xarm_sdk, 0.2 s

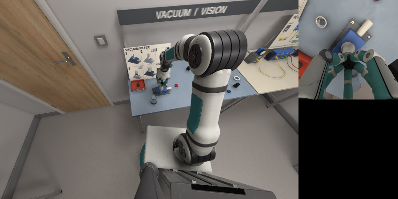R 557 125 124, 0 -1 -100, -100 -1 0, 21, tips 0 -18 146, 18 -6 146, 12 16 146, -11 15 146, -16 -5 146. Camera 9 193 785, 50 4 -87, 8 -100 0
arm.set_servo_cartesian([557.3, 125.1, 123.8, -179.9, -0.3, -89.1])
arm.set_gripper_position(114)
arm.move_thumb(0.0, -17.6, 145.9)
arm.move_index(18.2, -5.8, 146.0)
arm.move_middle(11.9, 15.5, 146.2)
arm.move_ring(-11.2, 14.8, 145.8)
arm.move_little(-16.3, -5.2, 146.2)

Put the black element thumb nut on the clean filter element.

arm.set_servo_cartesian([557.4, 125.0, 123.3, -179.9, -0.3, -89.2])
arm.set_gripper_position(35)
arm.move_thumb(0.0, -5.8, 139.6)
arm.move_index(1.2, -1.0, 136.6)
arm.move_middle(0.2, 0.7, 135.9)
arm.move_ring(-0.7, 2.4, 136.8)
arm.move_little(0.6, 0.4, 136.0)
